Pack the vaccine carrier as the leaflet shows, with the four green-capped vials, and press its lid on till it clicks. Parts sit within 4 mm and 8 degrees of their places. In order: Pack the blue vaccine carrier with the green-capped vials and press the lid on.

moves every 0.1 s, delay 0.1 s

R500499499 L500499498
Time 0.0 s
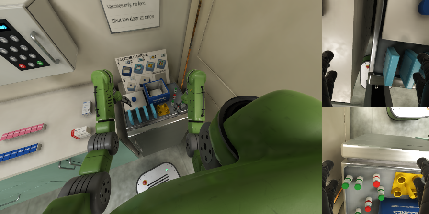C556 R543650351500600500410500456126t518426647i518574647m482574647r482426647e541615278 L431650350500600500590500544126t518574647i518426647m482426647r482574647e442615279

R493499499
R481499499
R465499499
R451500499 L499499499
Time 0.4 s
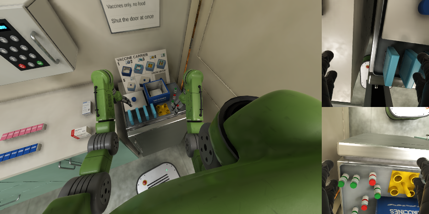C556 R538650351500600500410500456126t518426647i518574647m482574647r482426647e540615279 L431650350500600500590500544126t518574647i518426647m482426647r482574647e442615279

R446500499
R450499500
R462498500
R474499499e494498505
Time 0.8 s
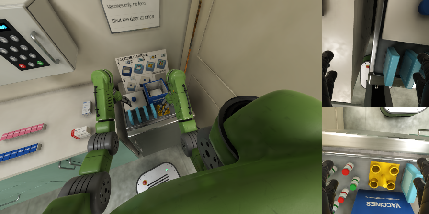C556 R517650351501600500410501456126t518426647i518574647m482574647r482426647e536615281 L431650350500600500590500544126t518574647i518426647m482426647r482574647e442615279

R486499499e496498503
R495499499e499500502
Re500501501
hold
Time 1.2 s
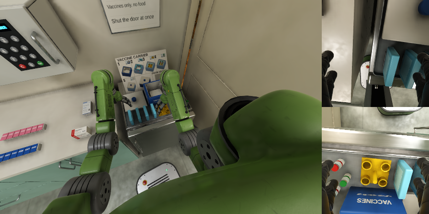C556 R512650351500600500410500456126t518426647i518574647m482574647r482426647e534615282 L431650350500600500590500544126t518574647i518426647m482426647r482574647e442615279

hold
R500497499 L500497499
R500490499e500490501 L500490498e500491501
R500481498e500482501 L500481498e500483501
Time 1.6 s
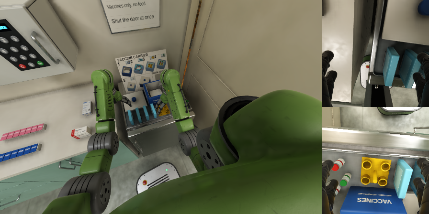C556 R512650351500600500410500456126t518426647i518574647m482574647r482426647e534615282 L431650350500600500590500544126t518574647i518426647m482426647r482574647e442615279

R500474498e500476501 L500474498e500476501
R500473498e499474501 L500472498e499474501
R500474499e499474502 L500473498e500475501
R500477499e499477501 L500477498e500477501
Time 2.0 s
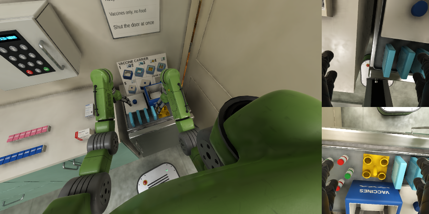C556 R512649351500600500410500456126t518426647i518574647m482574647r482426647e534615282 L431649350500600500590500544126t518574647i518426647m482426647r482574647e442615279

R500482499e500482501 L500483499e500481500
R500490499e500490500 L500491499e500489500
Re500497501 L500497498
hold
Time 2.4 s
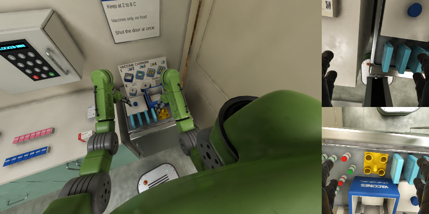C556 R512650351500600500410500456126t518426647i518574647m482574647r482426647e534614282 L431650350500600500590500544126t518574647i518426647m482426647r482574647e442614279

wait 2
B501498499
B505491497
B511479493
B517466489
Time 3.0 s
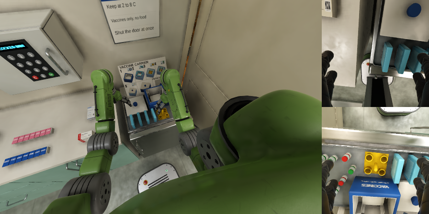C556 R512649352500600500410500456126t518426647i518574647m482574647r482426647e535614283 L431650350500600500590500544126t518574647i518426647m482426647r482574647e443614280

B521456485
B524449482
B526445481
B527444481
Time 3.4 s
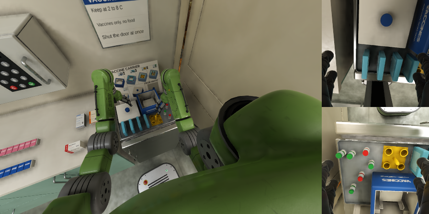C556 R512650352500600500410500456126t518426647i518574647m482574647r482426647e537614285 L431650350500600500590500544126t518574647i518426647m482426647r482574647e445614282

B525448482
B522456484
B517466488
B511477492
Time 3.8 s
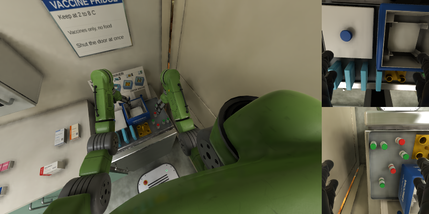C556 R511650350500600500410499456126t518426647i518574647m482574647r482426647e534613281 L430650349500600499590501544126t518574647i518426647m482426647r482574647e442614278

B505489496
hold
hold
hold
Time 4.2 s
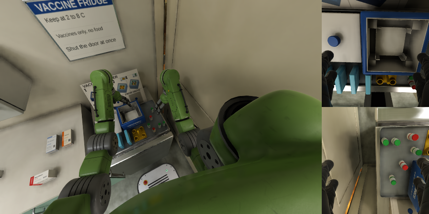C556 R511650350500600500410500456126t518426647i518574647m482574647r482426647e533613280 L430650349500600500590500544126t518574647i518426647m482426647r482574647e441614276

hold
hold
hold
hold
